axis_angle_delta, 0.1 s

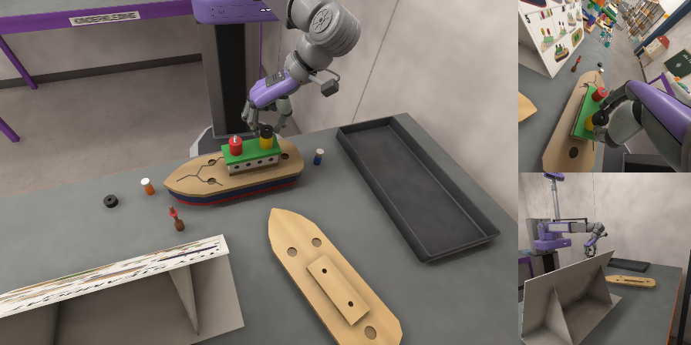R 669 16 168, 1 1 -100, -12 -99 -1, 32, tips 15 25 122, 23 72 122, 6 71 123, -8 31 78, -18 32 70. Base. Camera 1102 -79 574, -61 11 -79, 17 99 1

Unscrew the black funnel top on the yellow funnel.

position: 0.1 0.0 0.1; rotation: -0.01 0.04 -1.00 26.5; gripper: 2.5; thumb: 0.0 0.4 0.0; index: 0.0 -0.3 0.0; middle: 0.0 -0.5 0.0; ring: 0.0 0.0 -0.1; little: 0.1 0.0 0.0
base: 0.0 0.0 0.0
